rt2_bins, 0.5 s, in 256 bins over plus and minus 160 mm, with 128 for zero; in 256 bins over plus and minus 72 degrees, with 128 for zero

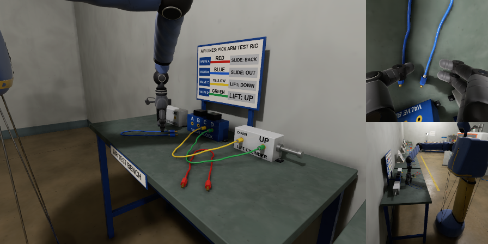R 763 -126 32, 3 6 -100, 50 86 7, 54, tips 0 -40 166, 15 36 165, -15 36 165. Base. Camera 201 -1026 336, 60 76 -25, 79 -62 0

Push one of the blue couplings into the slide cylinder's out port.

0 154 111 128 123 131 125 199 128 133 127 128 121 127 128 122 127 128 128 128
